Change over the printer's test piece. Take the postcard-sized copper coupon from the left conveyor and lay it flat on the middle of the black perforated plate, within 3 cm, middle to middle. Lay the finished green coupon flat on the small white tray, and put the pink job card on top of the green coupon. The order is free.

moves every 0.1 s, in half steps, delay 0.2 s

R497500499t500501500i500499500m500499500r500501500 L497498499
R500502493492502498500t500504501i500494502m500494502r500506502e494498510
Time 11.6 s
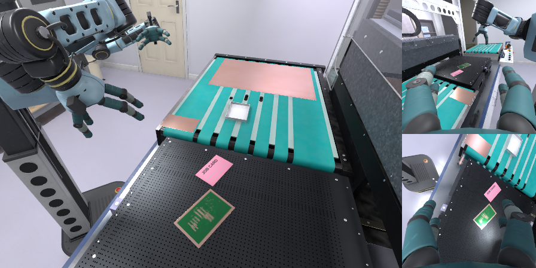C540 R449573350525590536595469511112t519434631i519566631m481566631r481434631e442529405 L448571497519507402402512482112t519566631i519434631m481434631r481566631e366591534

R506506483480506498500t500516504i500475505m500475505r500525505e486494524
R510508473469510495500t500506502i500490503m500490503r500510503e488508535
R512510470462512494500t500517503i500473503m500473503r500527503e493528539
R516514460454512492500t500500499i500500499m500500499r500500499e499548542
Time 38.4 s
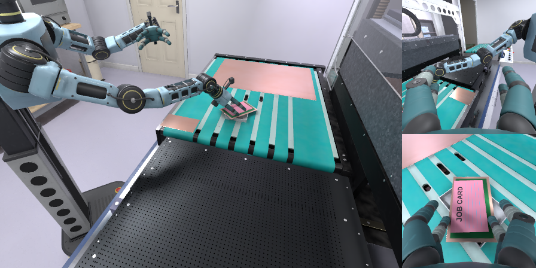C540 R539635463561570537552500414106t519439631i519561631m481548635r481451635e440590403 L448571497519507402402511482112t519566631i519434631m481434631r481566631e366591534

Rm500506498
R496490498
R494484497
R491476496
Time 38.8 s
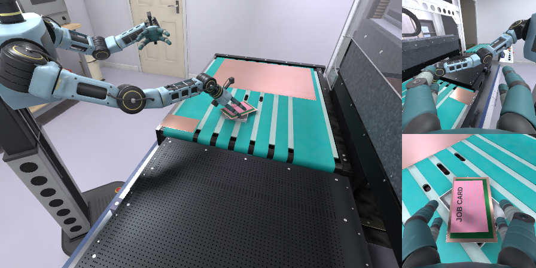C540 R539634463561570537552500414106t519439631i519561631m481562631r481439631e440591403 L448571497519507402402512482112t519566631i519434631m481434631r481566631e366591534

R485470495500502500500
R473464490500506500500
R455460487499512503500
R433460481500520504500
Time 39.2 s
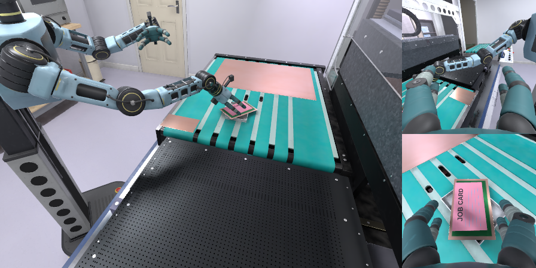C540 R538631463561570537551500414106t519439631i519561631m481562631r481439631e440592401 L448571497519507402402511482112t519566631i519434631m481434631r481566631e366591534

R413464474500530507500
R396472468498538508500e457560474
R386480467499544510500e452556481
R383490466499548510500e450550490
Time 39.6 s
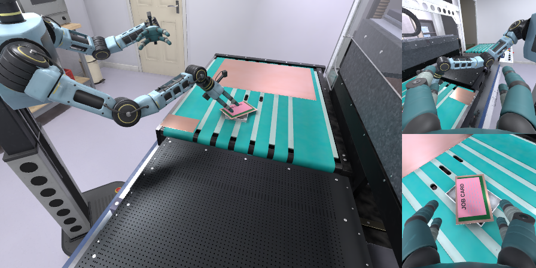C540 R528625460563571530542501409106t519439631i519561631m481562631r481439631e435600397 L448571497519507402402511482112t519566631i519434631m481434631r481566631e366591534

R383496466500550512500e449544500
R383504466498550513500e447540505
R383510466498550513500e448536510
R386514467498550513500e449532511
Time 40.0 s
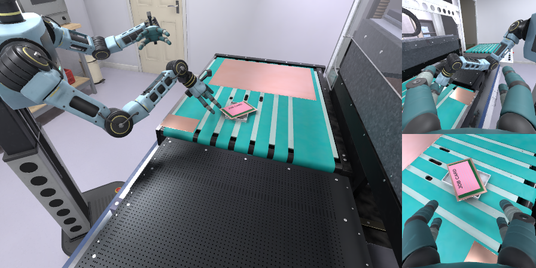C540 R511624455565575514519502402107t519439631i519561631m481562631r481439631e427609394 L448571497519507402402512482112t519566631i519434631m481434631r481566631e366591534

R389520468497548511500
R397524470497546511500
R406528474497542511500
R421530479498536508500e447522524
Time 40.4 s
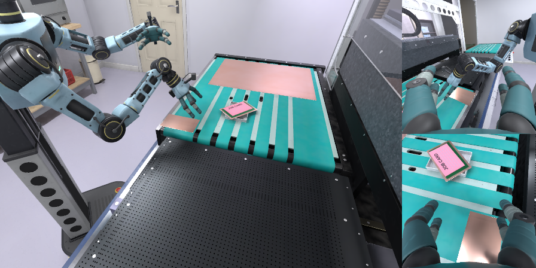C540 R493626449562578498493503400107t519439631i519561631m481562631r481439631e419615394 L448571497519507402402511482112t519566631i519434631m481434631r481566631e366591534

R436532482498530508500e443518529
R453534486499522505500e443516529
R466534490499516505500e451510524
R479528491e465508516
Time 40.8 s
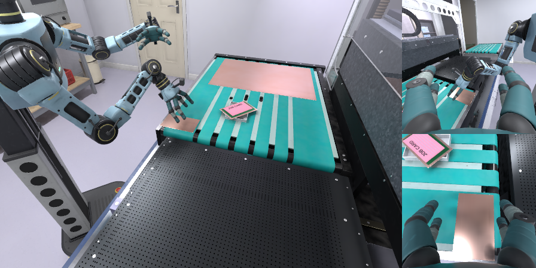C540 R482631445557581486475501403107t519439631i519561631m481562631r481439631e410619396 L448571497519507402402511482112t519566631i519434631m481434631r481566631e366591534

hold
hold
hold
hold
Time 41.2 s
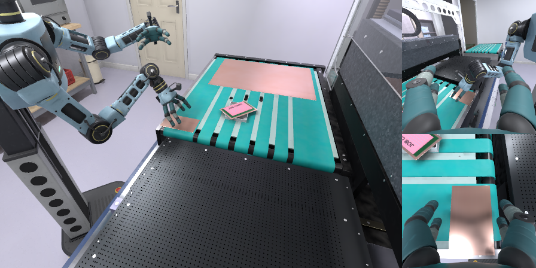C540 R478635444555582483470500405107t519439631i519561631m481562631r481439631e404620399 L448571497519507402402512482112t519566631i519434631m481434631r481566631e366591534

hold
hold
hold
R499500498
R500500500
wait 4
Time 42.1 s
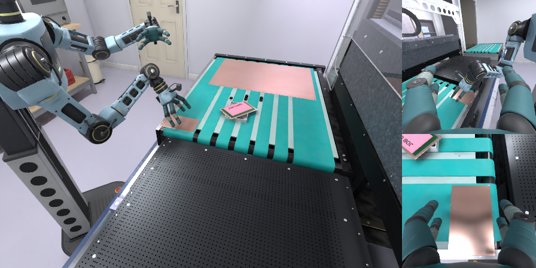C540 R478635445555582483470500405107t519439631i519561631m481562631r481439631e404620399 L448571497519507402402512482112t519566631i519434631m481434631r481566631e366591534

R500504493
R501510490
R502516487
R502518487
R501518490
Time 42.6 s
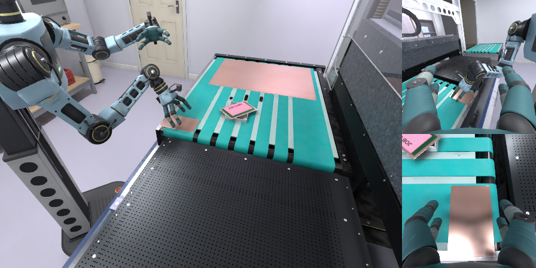C540 R479636444555582483470500405107t519439631i519561631m481562631r481439631e403620399 L448571497519507402402512482112t519566631i519434631m481434631r481566631e366591534

R500516493
R500514496
R499512498
hold
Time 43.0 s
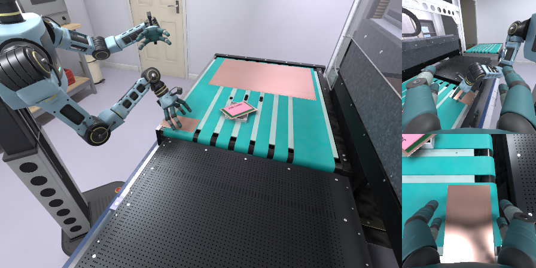C540 R479639443555582483470500405107t519439631i519561631m481562631r481439631e403621398 L448571497519507402402512482112t519566631i519434631m481434631r481566631e366591534

hold
hold
R499502498t500506500i500494500m500495499r500507500
Rt500512500i500488500m500489499r500513500
Rt500512500i500488500m500489500
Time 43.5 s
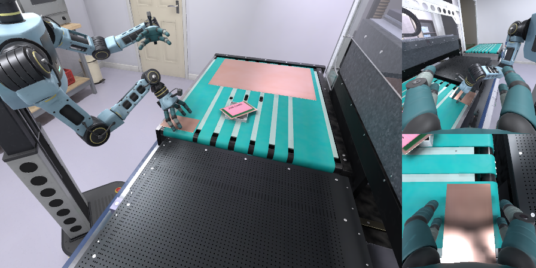C540 R479640443555582483470500405107t519439631i519561631m481562631r481439631e402621397 L448571497519507402402512482112t519566631i519434631m481434631r481566631e366591534

R498502497t500512500i500488500m500488500r500514501
Rt500512500i500488500m500501500r500514501
Rt500510500i500489500m500501500r500514501
Rt500505500i500495500r500513501
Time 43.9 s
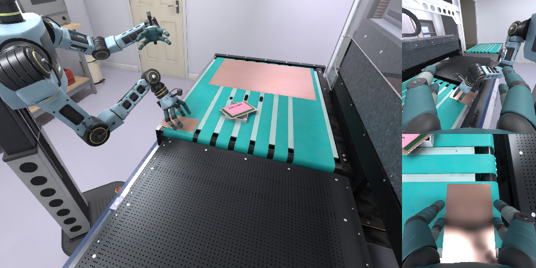C540 R479640443555582483470501405081t519452631i519549631m481553631r481447630e402621397 L448571497519507402402512482112t519566631i519434631m481434631r481566631e366591534

Rt500503500i500496500m500501500r500506500
Rt500501500r500506500
Rr500506500
hold
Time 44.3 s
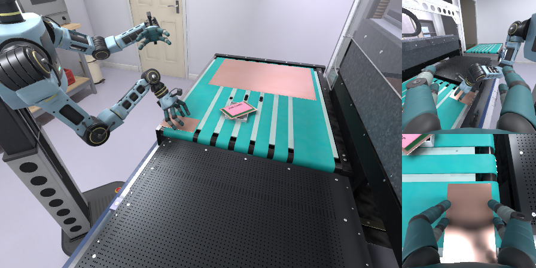C540 R479640443555582484470501405062t519461631i519539631m481554631r481453630e402621397 L448571497519507402402512482112t519566631i519434631m481434631r481566631e366591534

Rr500507501
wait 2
Rt500504500i500493500m500492502r500509501
Rt500506499i500490499m500489501r500512500
Rt500506499m500489501
Rt500506499i500492499m500487501r500514500
R500502496t500505500i500494499m500487501r500515500
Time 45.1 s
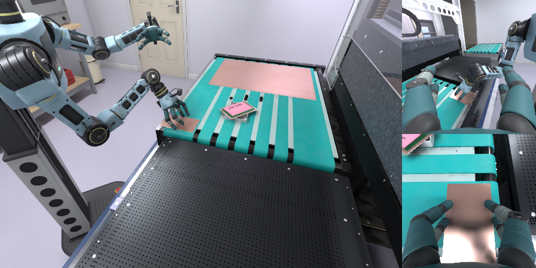C540 R479640443555582483470501405050t519466631i519532631m481552631r481454631e402621397 L448571497519507402402512482112t519566631i519434631m481434631r481566631e366591534

R500502496497500499500t500504500i500494499m500487501r500515500
Rt500494501i500508501m500486499r500508500
Ri500510501m500483499r500509500
R501502497498500501500m500481498r500511500
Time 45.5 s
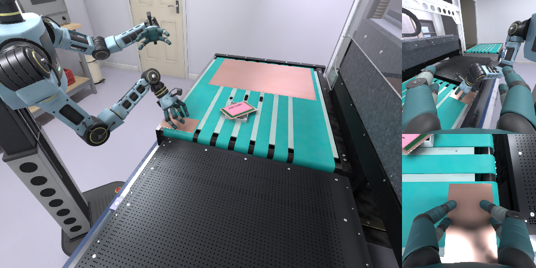C540 R479640443555582483470500405038t519471630i519525630m481548632r481457631e402621398 L448571497519507402402512482112t519566631i519434631m481434631r481566631e366591534

Rm500480498r500513500
Rm500478498r500516500
Rm500477498r500518500
Rm500475497r500520499
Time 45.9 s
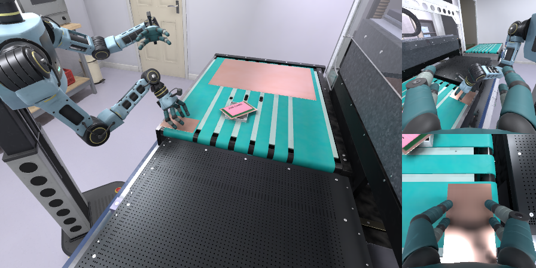C540 R479640443555582483470500405055t519464631i519535631m481546631r481455631e402621398 L448571497519507402402512482112t519566631i519434631m481434631r481566631e366591534

Rm500473497r500521499
Rm500471496r500523499
Rm500469496r500525498
Rm500468495r500527498
Rm500466495r500529497
R499500498m500464494r500531497
R500494496500502500500m500463493r500533496
R502484492500504500500m500461493r500534495
R504476484m500460492r500537494
R507468473m500459491r500539494e499498505
R511466455m500458490r500541493e493502500
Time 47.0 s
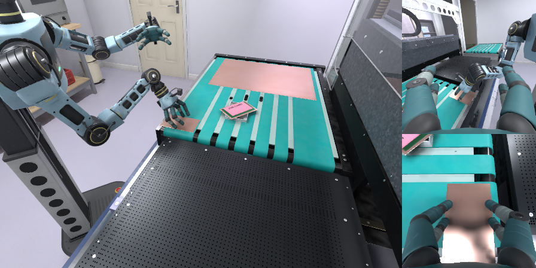C540 R479639442554582482469500405055t519464631i519536631m481544631r481453631e402621398 L448571497519507402402511482112t519566631i519434631m481434631r481566631e366591534

R518464436m500457489r500543491
R524466414m500456488r500545490
R532468396m500454488r500546489
R536472379r500548488
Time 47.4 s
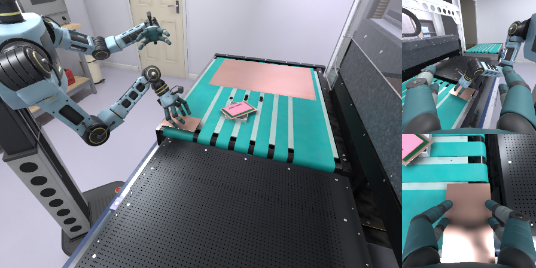C540 R481634437554582482468500405055t519464631i519536631m481544631r481453631e402621398 L448571497519507402402512482112t519566631i519434631m481434631r481566631e366591534

R541474367m500453487r500549487e515506438
R542480362m500452487r500550487e516504433
R543482359499500498500r500551487e515502431
R544486357e515498434
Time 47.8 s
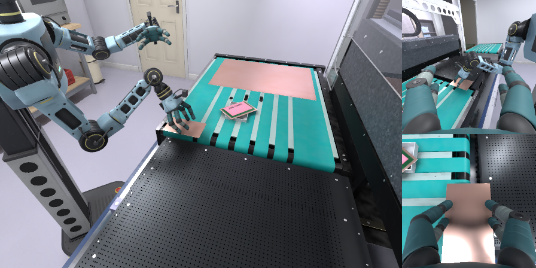C540 R487630420554582482468500405055t519464631i519536631m481544631r481453631e403622391 L448571497519507402402511482112t519566631i519434631m481434631r481566631e366591534

R542488358e512496437
R542492358e513494439
R542494358e514492441
R542496358e515490443
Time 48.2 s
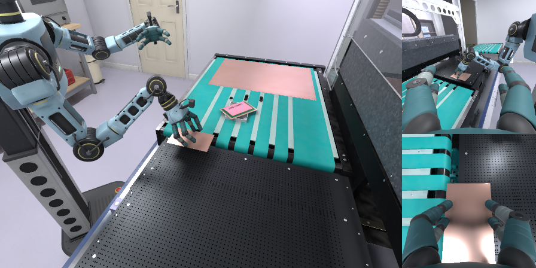C540 R494628399554582482469500405055t519464631i519536631m481545631r481454631e405623380 L448571497519507402402511482112t519566631i519434631m481434631r481566631e366591534

R542498358e518486443
R542500358e519484445
R543502359e520480447
R543504359e523478448
